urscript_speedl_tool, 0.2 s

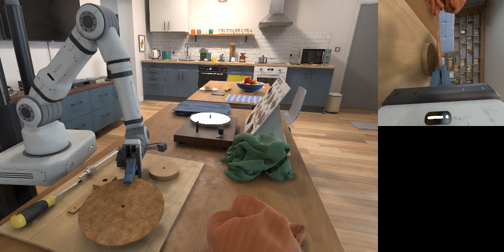R -153 334 511, 9 18 -98, 2 -98 -18, 3. Base. Camera 401, 1 33 94, 100 -2 0

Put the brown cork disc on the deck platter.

speedl(in_tool([0.025, 0.137, -0.071, -0.18, 0.23, 0.00]), a=5)
rq_move(255)
set_base([0.000, 0.000, 0.00])
